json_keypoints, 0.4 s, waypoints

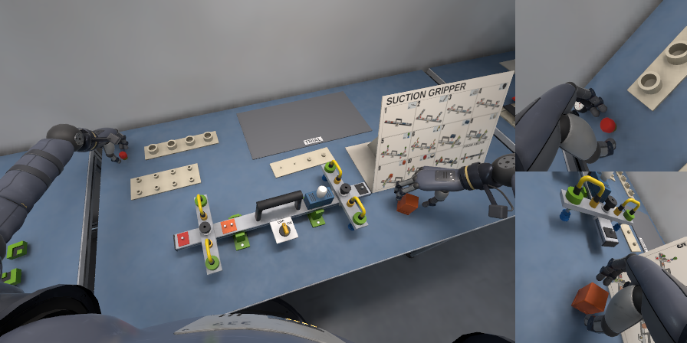R 480 -405 58, 0 1 -100, 30 96 1, 56, tips 15 11 124, 23 82 126, 7 82 125, -10 40 66, -21 39 60. L 573 521 31, 0 0 -100, -99 -13 0, 43, tips 15 -18 124, 23 -76 125, 6 -77 125, -10 -40 66, -21 -39 60. Base. Head 6 57. Camera 120 7 690, 54 6 -84, 10 -99 0
{"right": {"points": [479.9, -405.6, 177.6, 468.8, -441.1, 57.4, 491.2, -368.8, 57.8], "thumb": [14.9, 11.4, 124.2], "index": [23.4, 82.3, 125.5], "middle": [6.7, 81.9, 125.4], "ring": [-9.9, 39.8, 65.9], "little": [-21.1, 38.8, 59.5]}, "left": {"points": [573.3, 521.2, 151.1, 541.6, 516.7, 31.3, 604.3, 525.0, 31.0], "thumb": [14.5, -18.0, 123.9], "index": [23.5, -76.1, 125.4], "middle": [6.5, -76.5, 125.1], "ring": [-9.6, -40.0, 65.8], "little": [-21.5, -39.2, 59.5]}, "base": [0.0, 0.0, 0.000], "head": [0.103, 0.994]}

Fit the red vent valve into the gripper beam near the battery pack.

{"right": {"points": [479.2, -403.7, 164.7, 472.6, -425.6, 44.8, 486.0, -382.4, 44.6], "thumb": [15.0, 27.3, 124.3], "index": [23.5, 65.4, 125.6], "middle": [6.7, 65.0, 125.5], "ring": [-9.9, 39.9, 66.1], "little": [-21.0, 39.5, 58.8]}, "left": {"points": [573.9, 520.9, 141.9, 556.7, 518.4, 21.9, 590.7, 522.9, 21.8], "thumb": [14.6, -32.2, 123.9], "index": [23.6, -58.2, 125.6], "middle": [6.5, -59.7, 125.3], "ring": [-9.6, -40.0, 65.9], "little": [-21.4, -38.8, 59.1]}, "base": [-0.1, 0.0, 0.000], "head": [0.102, 0.993]}
